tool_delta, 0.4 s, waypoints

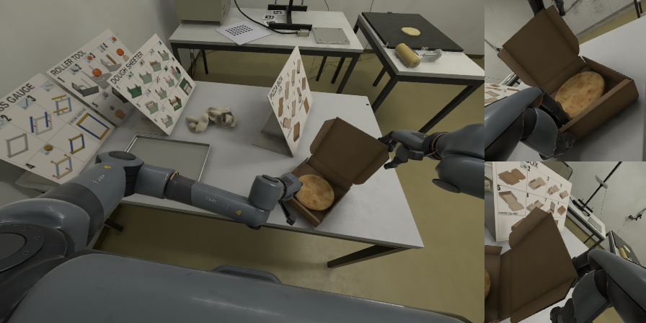R 443 461 343, 1 100 5, 3 -5 100, 43, tips 17 17 124, 26 77 125, 6 77 125, -15 77 121. L 162 605 278, 8 99 7, -74 10 -67, 4, tips 16 -36 123, 24 -56 124, 6 -57 124, -14 -58 120. Base. Camera 1361, 0 82 58, 100 0 0

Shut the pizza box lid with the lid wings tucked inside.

R547456496483502491501t500500500i500500500m500500500r500500500 L500500499500500501496t503475489i499516493m500509496r500502499 B500500500
